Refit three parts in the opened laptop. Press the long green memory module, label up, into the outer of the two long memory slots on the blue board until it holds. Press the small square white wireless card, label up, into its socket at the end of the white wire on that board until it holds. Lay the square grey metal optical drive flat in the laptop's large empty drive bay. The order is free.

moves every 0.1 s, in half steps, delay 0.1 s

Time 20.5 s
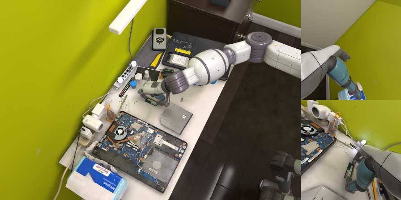C561 R496795417500600500412500548034t523521640i523596642m509554587e622746460 L483727259428522565564487575119t521513652i530370654m506370654e597812234

Rm500500496
hold
R502504498
R502500498t500504499m500502498
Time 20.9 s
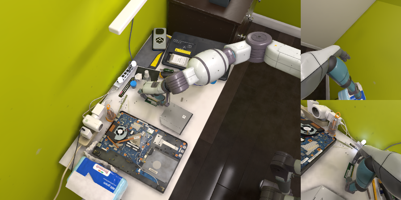C561 R496795417500600500412500548034t523521640i523596642m509554582e622746460 L483727259428522565564487575119t521513652i530370654m506370654e597812234

R500492500
R500486500
R500482500
R500474500
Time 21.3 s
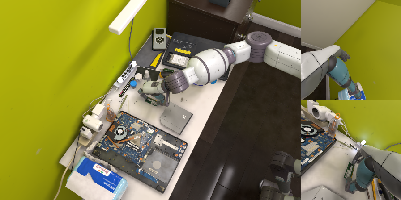C561 R496794417500600500412500548035t523521640i523596642m509556580e622745460 L483727259428522565564487575119t521513652i530370654m506370654e597812234

R498466500
R500460500
R500464500e495476505
R500478500
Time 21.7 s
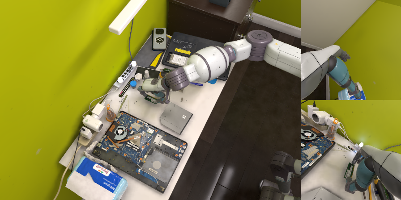C561 R496788417500600500412500548035t523521640i523596642m509556580e621743460 L483727259428522565564487575119t521513652i530370654m506370654e597812234

R500492500
hold
hold
R494498481
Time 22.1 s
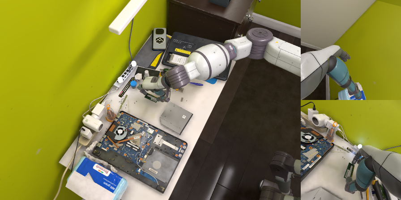C561 R496785417500600500412500548035t523521640i523596642m509556580e621740461 L483727259428522565564487575119t521513652i530370654m506370654e597812234

R484496456
R474492430
R466490415e445490447
R464492404
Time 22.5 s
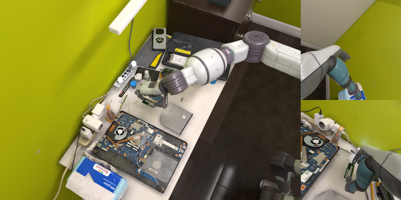C561 R493784407500600499413501548035t523521640i523596642m509556580e616741456 L483727259428522565564487575119t521513652i530370654m506370654e597812234

R463496400
R462500398e442498427
R460500398e444494425
R463502400e448494424
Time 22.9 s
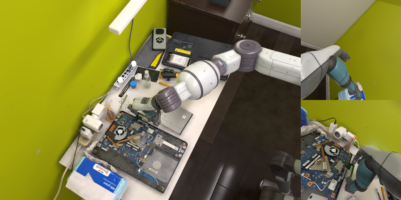C561 R485783387501600499413501548035t523521640i523596642m509556580e604739442 L483727259428522565564487576119t521513652i530370654m506370654e597812234

R465504399e451496421
R463500400e452494415
R463502402e452476416
R467506411e459458429
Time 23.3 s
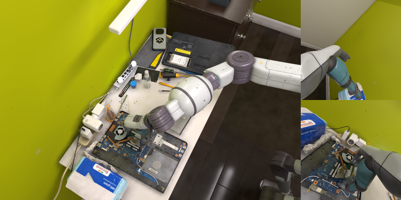C561 R477783366501600499413501548035t523521640i523596642m509556580e593738425 L483727259428522565564487576119t521513652i530370654m506370654e597812234

R473512426500502502500e466450440
R479516443e476470450
R484516458
R491512477
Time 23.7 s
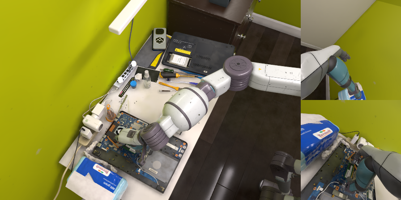C561 R471786351501600500413501549035t523521640i523596642m509556580e586730412 L483727258428522565564487576119t521513652i530370654m506370654e597812234

hold
R500500500
hold
hold
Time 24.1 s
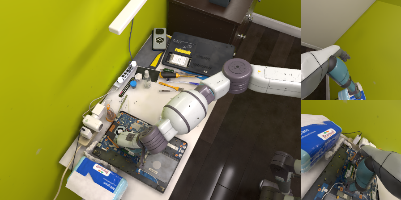C561 R471787349500600500413500549035t523521640i523596642m509556580e585731409 L483727258428522565564487575119t521513652i530370654m506370654e597812234

R498506500
R498512500500498500500
R500514498
R500510500
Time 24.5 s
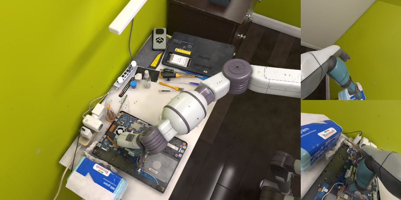C561 R470789349500600500412501548035t523521640i523596642m509556580e585732408 L483727259428522565564487575119t521513652i530370654m506370654e597812234

R500506502
hold
R500500502
hold
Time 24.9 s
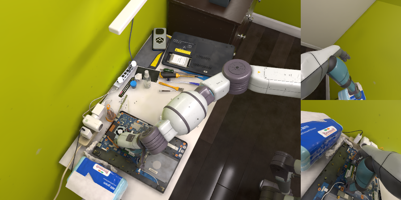C561 R471790350500600500412500548035t523521640i523596642m509556580e585732409 L483727259428522565564487575119t521513652i530370654m506370654e597812234

R500500500
hold
Rt500503499i500497499
R500498500t500501500i500499500
R500496500t500500501i500500501
R500492500t500499502i500501502
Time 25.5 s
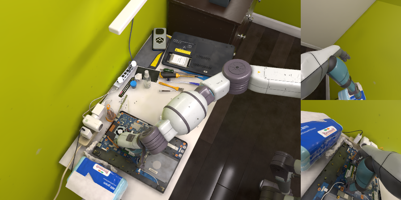C561 R471790350500600500412500548035t523521640i523596642m509556580e585732409 L483727259428522565564487575119t521513652i530370654m506370654e597812234

R500492500t500498503i500502503
R500490500t499498504i499503504m500499505
R500488500m500499508
R500490500t499499502i499501502m500499509
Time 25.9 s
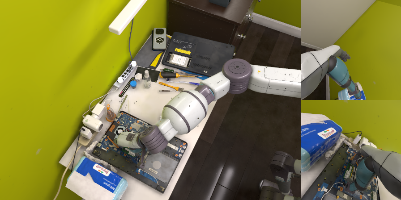C561 R471788350500600500412500548038t522518644i522599646m509555583e585732409 L483727259428522565564487575119t521513652i530370654m506370654e597812234

Rt500499501m500500506
Rt500498501m500500504
hold
Rt501501497i501499497m500500502
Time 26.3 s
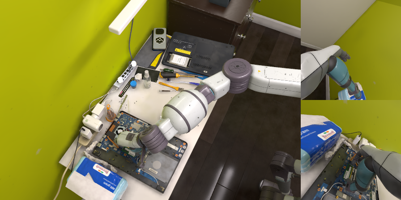C561 R471787350500600500412500548040t522517646i522600647m509554592e585731409 L483727259428522565564487575119t521513652i530370654m506370654e597812234

Rt502506490i502495491
Rt502508488i502492488
Rt501509492i502491492
Rt500503497i501496497
Rt500501499i500497499
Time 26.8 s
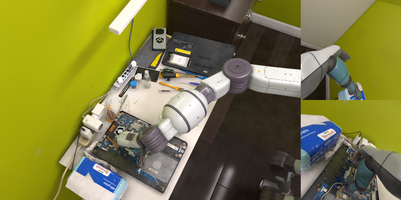C561 R471787350500600500412500548027t524525634i525591636m509554593e585731409 L483727259428522565564487575119t521513652i530370654m506370654e597812234

Ri500498500
Rt500501500
hold
R500508502t500503499i500498499m500500499
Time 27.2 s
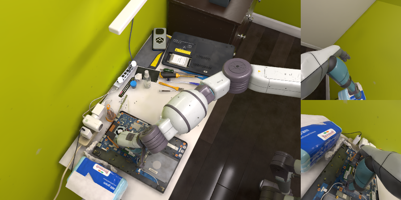C561 R471787350500600500412500548023t524527633i525587635m509554593e585731409 L483727259428522565564487575119t521513652i530370654m506370654e597812234

R500514502t500502500i500500499m500500499
R501518504i500501500m500500501
R500516502m500500501
R500514502i500500501e500500502
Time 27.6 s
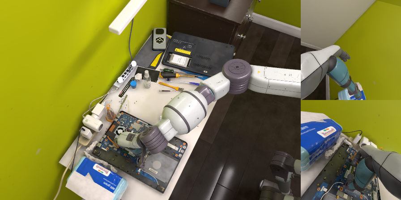C561 R471790350500600500412500548021t524529633i525587635m509554593e585732409 L483727259428522565564487575119t521513652i530370654m506370654e597812234

R500512500
R500508502
R500510500
R500510500
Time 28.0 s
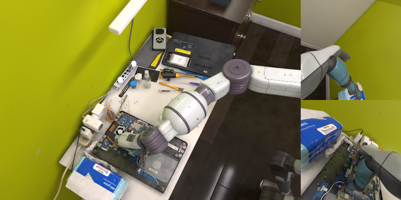C561 R471792350500600500412500548021t524529633i525587635m508554593e585733409 L483727259428522565564487575119t521513652i530370654m506370654e597812234

R502512500
hold
Rt501500500
R500512500
hold
R502510500t500498500i499503501
R502496500t501493500i499507501
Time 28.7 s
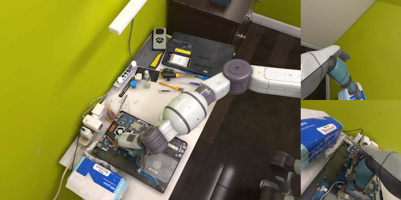C561 R471792350499600500412500548021t524529633i525587634m508554593e586733410 L483727259428522565564487575119t521513652i530370654m506370654e597812234

R502480500t498489506i497512507
R505458505502500502500t497489512i497511511
R512446509503500505500t496491516i497509515e503470524
R529448520507500511500t499493513i499507513
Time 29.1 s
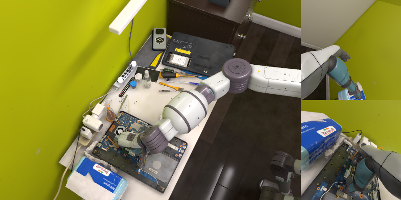C561 R471788350499600500412499548038t523519640i523599642m508554593e586732411 L482727259428522565564487575119t521513652i530370654m506370654e597812234

R539462526510500516500t500491508i500504507
R537476527510500516500t502491503i500507502
R527484520507500511500t503494500
R514492509503500505500t502497500i500504500
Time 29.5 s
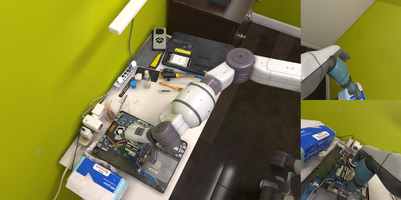C561 R477779355489599506413487548054t522507654i521608654m508554593e589728421 L483727259428522565564487575119t521513652i530370654m506370654e597812234

Rt498499500
R502502500
hold
hold
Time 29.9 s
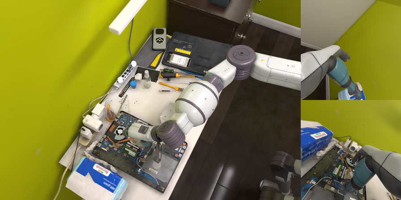C561 R479778357486599507414484548058t522504653i521612654m508554593e590728424 L483727259428522565564487575119t521513652i530370654m506370654e597812234

Rt500494500i501508498m500502505
Rt498478497i503525492m498516528
Rt499465489i506538483m497557546
Rt500464481i507535481m498587533
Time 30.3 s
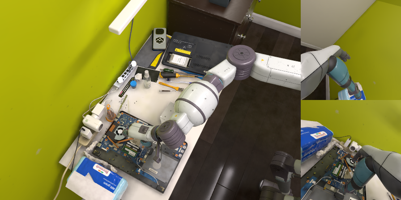C561 R479778357486599507414485548075t520495653i522622652m508558604e590728424 L483727259428522565564487575119t521513652i530370654m506370654e597812234

Rt503474480i505520487m500579508
Rt500487488i503510492
Rt499495494m500521492
Rt500499498
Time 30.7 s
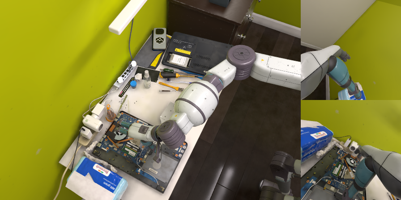C561 R479778357486599507414485548119t522457632i529657633m506650636e590728424 L483727259428522565564487575119t521513652i530370654m506370654e597812234

R502500502t501501500i500498502m500502501
R515500511502502502500t501505504i500494506m500495506
R530498524503502503500t500508508i500491508m500491509e516494533
R550498540504504507500t500511509i500490509m500489509e529496557
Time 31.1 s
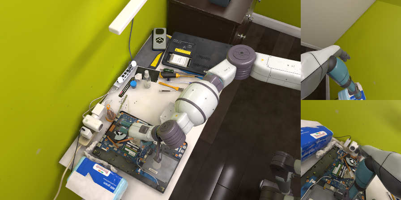C561 R480778357486599508414484548119t522457632i530657634m506657635e591728425 L483727259428522565564487575119t521513652i530370654m506370654e597812234

R565498553504506509500t500512509i500490509m500489509e538498569
R577500558506506509500t500510507i500489508m500489508e545502574
R579500560506506507500t500507504i500494504m500495503e550502575
R580502562502506502500t500504502i500494504m500495503e551502570
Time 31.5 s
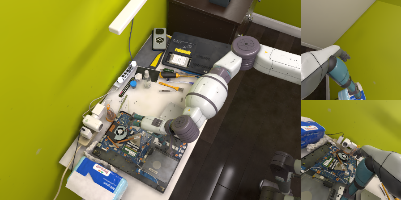C561 R493777367480597512417477550119t522471643i530644645m506643647e598727438 L483727258428522566564487575119t521513652i530370654m506370654e597812234

R576504563499504494500t500503502i500496503m500497502e555502572
R574504565493502487500t500503502e559500569
R574506565490502482500t499500500i500496501m500498501e563500568
R572506564489500480500t500504500i500493502m500496501e561498562
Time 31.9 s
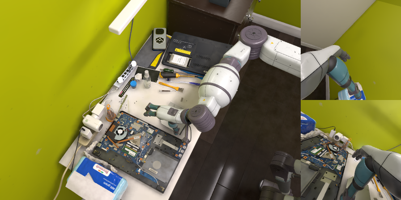C561 R509778380481598511418478553119t522477647i530637649m506638650e610728453 L483727259428522566565487575119t521513652i530370654m506370654e597812234

R566506557489500480500t500499499i500501500m499500500e560500556
R553504545490500484500t500499500i500503499m500501500e549502542
R538502532493500489500t500506502i500499500m500499500e535498529
R518502516496500493500t500500501i500501500m500501500
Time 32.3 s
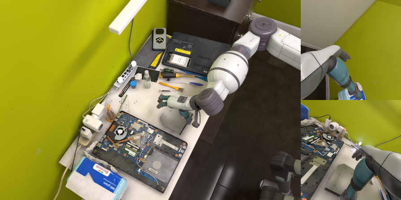C561 R523779391493600504416492554119t521478646i530636650m506637651e622728465 L483727259428522566564487575119t521513652i530370654m506370654e597812234

R505500505t500500501i500501500m500499500
R500500500t500504501i500497501m500498500
Rt500499500i500501500m500501500
R500502500t500498499i500502499
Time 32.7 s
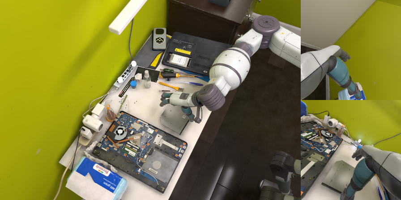C561 R525779393496600502416495554119t521483649i530634651m506635651e625728467 L483727259428522565564487575119t521513652i530370654m506370654e597812235

R498518498t500497499
R495536497
R497544497
R498542498e499518496
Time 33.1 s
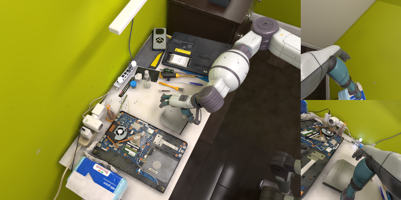C561 R525785393496600502416495554119t521479648i530637649m506637651e624732466 L483727259428522565564487575119t521513652i530370654m506370654e597812235

R500534500
R500526500
R500520500
R500518500
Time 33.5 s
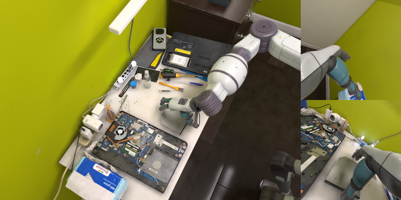C561 R525791393496600503416495554119t521479648i530637649m506637651e625734466 L483727259428522565564487575119t521513652i530370654m506370654e597812234

R500516500
R500514500
R500508500
R500506500
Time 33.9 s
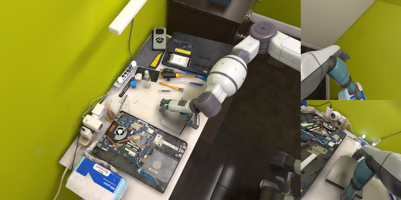C561 R525793393496600502416495554119t521479648i530637649m506637651e625736465 L483727259428522565564487575119t521513652i530370654m506370654e597812234

hold
hold
Ri500488504m500487502
Ri501488504
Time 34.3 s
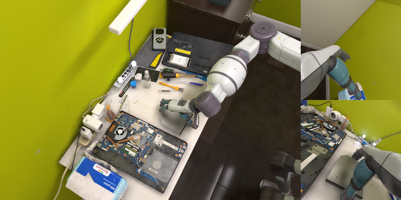C561 R525794393497600502416496554119t521479648i530636650m506637651e625736465 L483727259428522565564487575119t521513652i530370654m506370654e597812234

Ri501488503m500487501
Ri501487503m499487501
Ri501487503m499487501
Ri501487502m499487500
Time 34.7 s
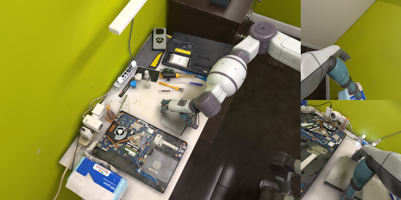C561 R524793393496600502416495554119t521477647i531623654m505624652e625736465 L483727259428522565564487575119t521513652i530370654m506370654e597812234

Ri500487502m499487500
Ri500489502m500488500
Rt499506503i500491502m500488500
hold
hold
